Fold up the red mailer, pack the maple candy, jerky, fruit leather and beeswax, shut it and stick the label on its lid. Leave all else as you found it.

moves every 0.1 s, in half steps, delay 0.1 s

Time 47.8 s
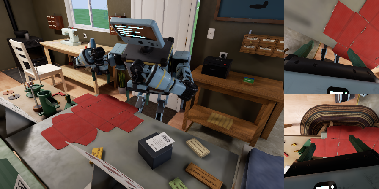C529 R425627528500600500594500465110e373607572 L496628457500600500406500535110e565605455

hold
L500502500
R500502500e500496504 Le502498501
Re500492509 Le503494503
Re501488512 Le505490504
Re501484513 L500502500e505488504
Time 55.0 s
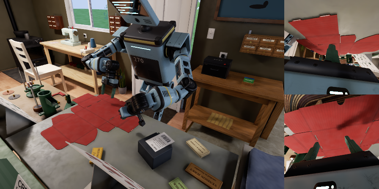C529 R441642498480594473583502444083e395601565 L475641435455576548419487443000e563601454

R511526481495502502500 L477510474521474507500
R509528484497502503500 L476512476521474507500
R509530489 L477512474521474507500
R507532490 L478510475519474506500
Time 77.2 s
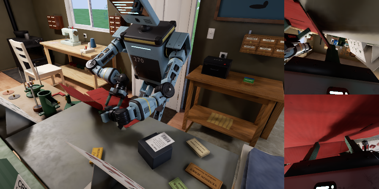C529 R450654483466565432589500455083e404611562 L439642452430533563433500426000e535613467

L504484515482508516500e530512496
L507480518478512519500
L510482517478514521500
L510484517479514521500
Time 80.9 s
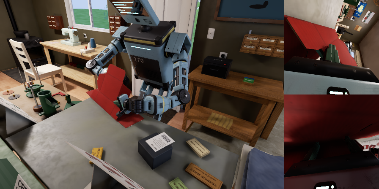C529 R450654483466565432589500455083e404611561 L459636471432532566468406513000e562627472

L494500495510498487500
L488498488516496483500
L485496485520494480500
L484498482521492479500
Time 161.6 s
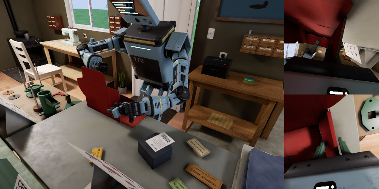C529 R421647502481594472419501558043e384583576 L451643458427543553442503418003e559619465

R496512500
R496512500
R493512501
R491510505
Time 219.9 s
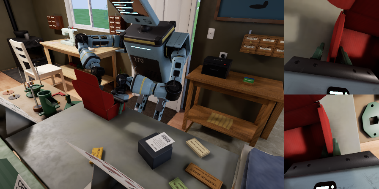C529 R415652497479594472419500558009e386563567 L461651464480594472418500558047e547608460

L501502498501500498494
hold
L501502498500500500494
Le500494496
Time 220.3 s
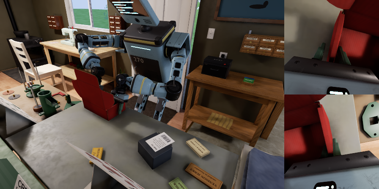C529 R415652497480594471419500558009e386563567 L461651464480594472419499558036e546608460

L502500496498500499494
hold
L502500495498498499494
hold
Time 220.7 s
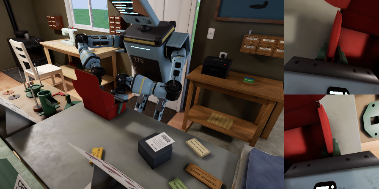C529 R415652497480594471419501558009e386563566 L461651464479594472419499558026e546608459

L504502495499500497494
hold
L504502495499500497494
hold
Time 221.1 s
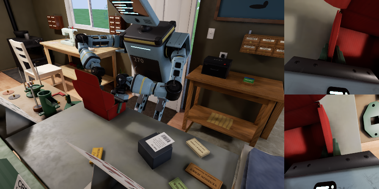C529 R415652497480594471419500558009e386563566 L461651464479594473419499558020e546608459

L502502496497498497494
hold
L501504498498500499494
L501504498501500503500
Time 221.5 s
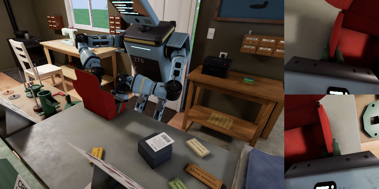C529 R415652497480594471419500558009e386563567 L461651464479594472418499558015e547607459

L501504498503500503496
L501502498503500503500
L501502498503500503497
L501502498505500504500
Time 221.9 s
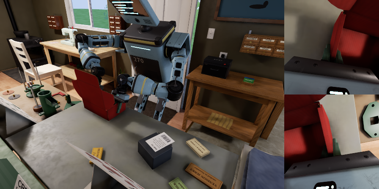C529 R415652497480594471419500558009e386563567 L462651464477594474419496558011e548608459

L499504497505500504497
hold
L499504497505500504497
L501504498502500501497
L502504496500500500497
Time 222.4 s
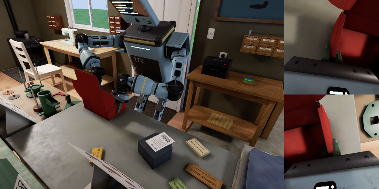C529 R415652497480594471419500558009e386563567 L462651464477594474418496558011e549608459

L502504496501500498497
L502504496499500497497
L501504498499500497497
L501504498499500497500
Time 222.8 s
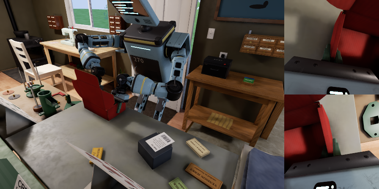C529 R415652497480594471419500558009e386563567 L462651464479594472419499558010e547608459

L501504498499498497497
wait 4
L499506497
L501508498
L501510498
L501512498
L500514500
L498516499
L499518497
L501520498
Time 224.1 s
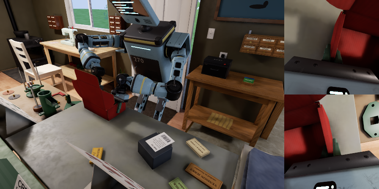C529 R415652497480594471419500558009e386563567 L462651464480594472418500558009e547608459

hold
L500522500
L501524498
L501526498
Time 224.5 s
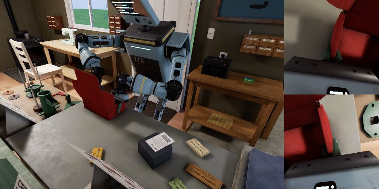C529 R415652497480594471419500558009e386563567 L462651464480594472418500558009e547608459

L501526498
L499528497
hold
hold
R497504503 L501516498
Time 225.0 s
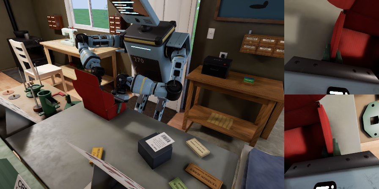C529 R415652497480594471419500558009e386563567 L462651464480594471418500558009e547608459

L500508500
L500504500
hold
hold
R500500500500500500500
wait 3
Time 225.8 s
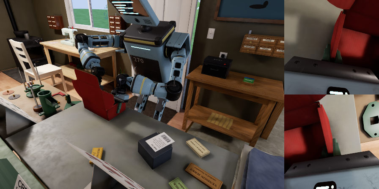C529 R415652497480594471419500558009e386563567 L462651464480594471418500558009e547608459

R500500500500500500521 L500504500500500500521
hold
hold
hold
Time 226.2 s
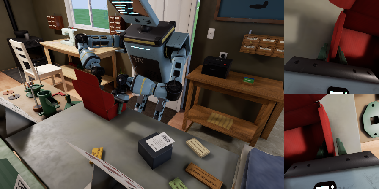C529 R415652497480594471419500558030e386563567 L462652463480594471419500558030e547608459

hold
hold
R501496503 L502494501
R502482510502500501500 L504480506
R506460516 L508460512
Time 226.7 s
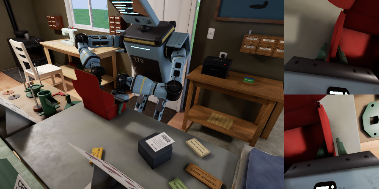C529 R415651497480594472419500558030e386562567 L462651464480594471418500558030e547608459

R513440519 L513440519
R517430521 L516430523
R515430520 L513432519e490470487
R513444515 L510446513e492464483
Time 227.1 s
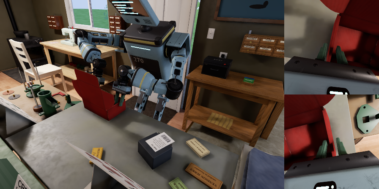C529 R418638502479594472419500558030e385556571 L465637468479594471419500558030e547605458

R507472508 L506472507
hold
hold
hold
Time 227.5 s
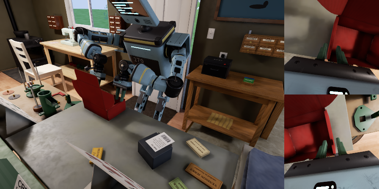C529 R419632503480594472419500558030e385551573 L466632469480594471418500558030e546600455

hold
R495496506 L521498487503494499540
R490492513 L545494474505488498540e545480483
R485488519 L567492462508484497540e565466477
R482488525 L580490455508482497531
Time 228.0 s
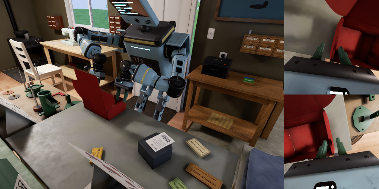C529 R418631505480594472419500558030e384551575 L471631466482594472416500554053e550598454

R479488528501500498500 L584488450508480497500
R479488528 L585486448509480495500
R479488528e494490539 L582490449509480495500e580478498
R480488526 L581494451509480495500
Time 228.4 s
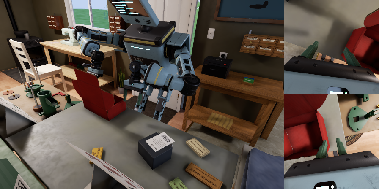C529 R414629510480594472419500558030e382550584 L489629456488596476409499541084e568594451

R478488525 L582492453508480497500
R475492526 L584492454506478496500
R476494524 L581494451506478496500
R476494524 L578498447508478497500
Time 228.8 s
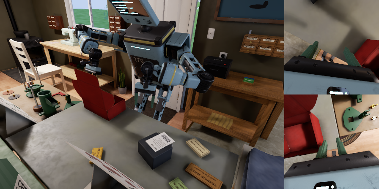C529 R409626516480594472419500558030e380549593 L507627445494598480404499526084e586589453

R474494523 L577502445507476499500
R474496523 L577504445507474499500
R473498525 L575508444507474499500e555474520
R473498525 L574508441506474501500
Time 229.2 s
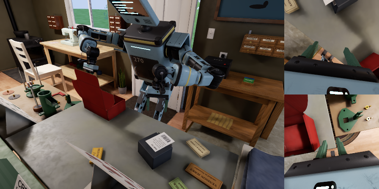C529 R403625521480594472419500558030e379550602 L524627433498599485400499508084e600585457

R475496526 L574510441506474501500
R475496526 L576512442506474501500
R473498525 L577510440506474501500
R473498525 L577510440506474501500
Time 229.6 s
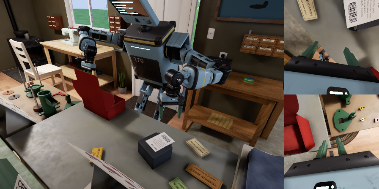C529 R397624527480594472419500558030e379553611 L541629421500600491401499488084e609581461

R473496525500500500500 L576510442506474501500
R474496523 L577510445506472501500
R473498525 L573508445506474501500
R474498528 L568508445506476501500
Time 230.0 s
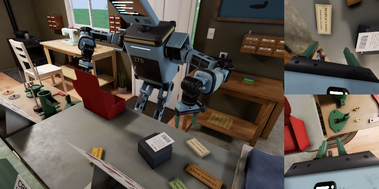C529 R392623533481594472419501558030e380555620 L558631408500600496405499468084e613579464

R481498522 L555508456504480500500
R488500512 L536506472502486501500
R494500504 L517502486
R497500501
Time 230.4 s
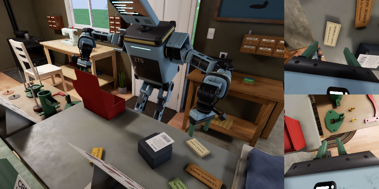C529 R387623537480594472419500558030e382558627 L570633398500600500411500454084e612580463

hold
hold
L501514498
L504530495
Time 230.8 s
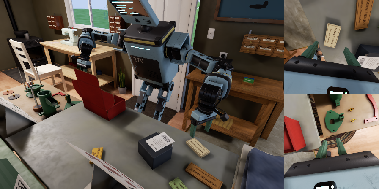C529 R387623537480594472419500558030e382558627 L571633398500600500411500454084e612580463

L505542494501498498500
L505548494
L505552494
L505554494
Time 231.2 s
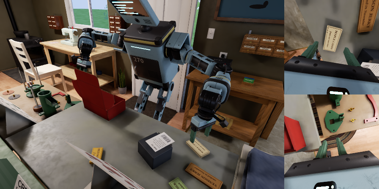C529 R387623537480594472419500558030e382558627 L572641397501600500412501453084e611582463

L503552497
L502550501500498500500
L500538500
L500524500
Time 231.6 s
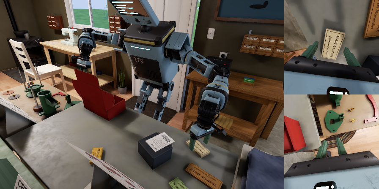C529 R387623537480594472419500558030e382558627 L572653396500600500412501452084e609586462

L500510500
hold
hold
L500500500498500499495
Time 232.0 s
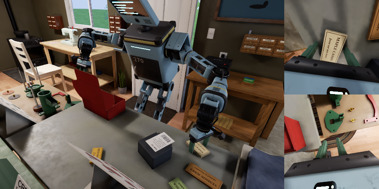C529 R387623537480594472419500558030e382558627 L572656396500600500412501452084e608588462

hold
L500500500500500500495
L500500500500500500495
hold
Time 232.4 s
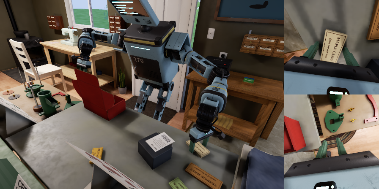C529 R387623537480594472419500558030e382558627 L572656396501600500412501452074e608588462

L500500500500500500495
hold
L500500500500500500495
hold
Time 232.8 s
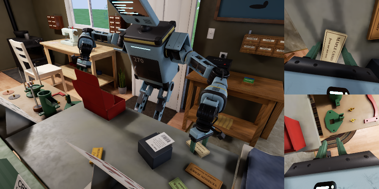C529 R387623537480594472419500558030e382558627 L572656396501600500412501452064e608588463

L500500500500500500495
hold
L500500500500500500495
hold
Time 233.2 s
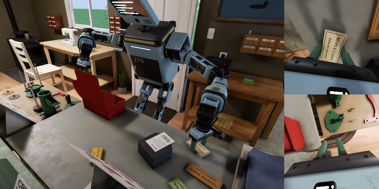C529 R387623537480594472419500558030e382558627 L572656396501600500412501452058e608588463

hold
hold
L500500500500500500495
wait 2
L500476500500502500500
L499450502500504500500
L501428503500504500500
L498416504502506501500
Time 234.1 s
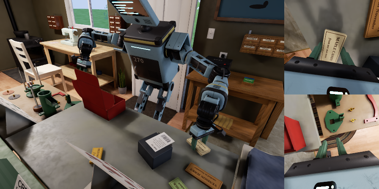C529 R387623537480594472419500558030e382558627 L572651396501600499411501453058e610586463

L492416512502510501500
L485426524500514500500
L468440538500518500500
L452452549500522500500e509480504
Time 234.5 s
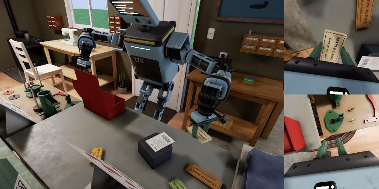C529 R387623537480594472419500558030e382558627 L571633399501600499408500460058e613580464

Re499506502 L443462553500522500500
L442468555502522501500
L434480554502520501500
L425488550502516501500
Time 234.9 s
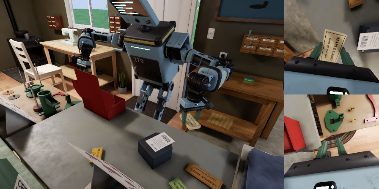C529 R387624538481594472419500558030e382559627 L559625410501600499403500476058e614578464

L421498550502516501500
L420498545500516500500e465512480
L423500544500514500500
L422500546500514500500
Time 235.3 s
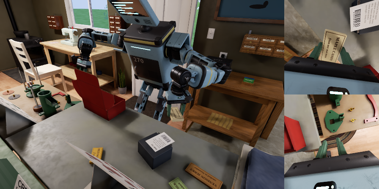C529 R387623537480594472419500558030e382559627 L542623421501600499401500488058e607581460

L422500546502516501500
L422498546502516501500
L421500548500514500500
L421500548500514500500e440504478
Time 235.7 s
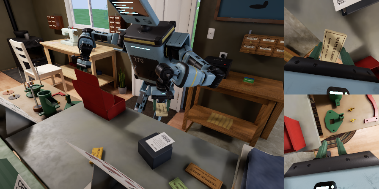C529 R387623537480594472419500558030e382558627 L525623431500600500400500500058e596585455

L421498548500516500500e440492478
L423498549499516502500e439488479
L423498549501514503500e436488482
L421500548502514501500
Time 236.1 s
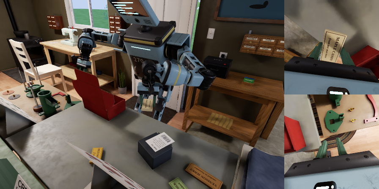C529 R387623537480594472419500558030e382559627 L508623442500600499401500511058e583585451

L422500546500516500500e423492490
L422502546500514500500e427482491
L424498547499514502500
L426500548500516500500
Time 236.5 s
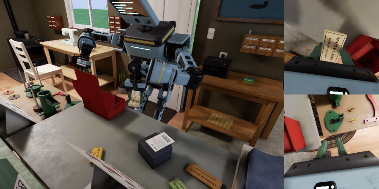C529 R387623537480594472419500558030e382559627 L491623452500600500403500522058e566583448

L426500548500516500500
L424502547500514500500
L422502546499514502500
L420502547499514502500e419494521
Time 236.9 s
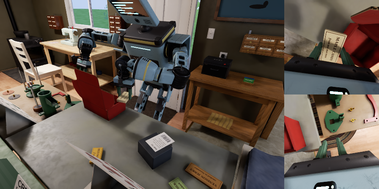C529 R387623537480594472419500558030e382559627 L474623463501600500406501533058e548583450

L421504548502514501500
L423504549502516501500
L422506546499516502500
L423508544499514502500
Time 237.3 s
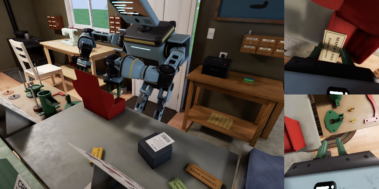C529 R387623537480594472419500558030e382559627 L457624474500600500410500544058e530583455

L424512543500512500500
L425514541500512500500
L431522537499512502500e440494546
L442534531499510502500
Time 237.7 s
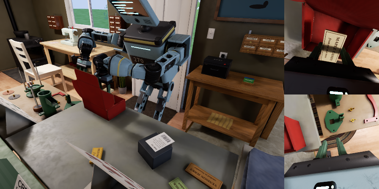C529 R387623537480594472419500558030e382559627 L440627483501600500415500553058e514582465

L462552520499508502500
L480572511
L492582503
L498584499
